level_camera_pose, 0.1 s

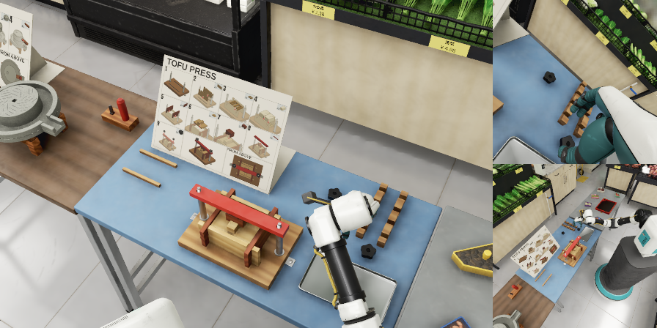R 210 1096 728, 0 100 -1, 40 0 92, 56, tips 15 11 124, 23 82 126, 6 82 126, -10 40 66, -21 40 60. Base. Camera 1228, -3 76 65, 100 4 0
R552774432500600499540500592056t500500500i500500500m500500500r500500500l500500500 B500500500

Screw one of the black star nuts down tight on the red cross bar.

R563783430500600500535500594056i500501500l499500500
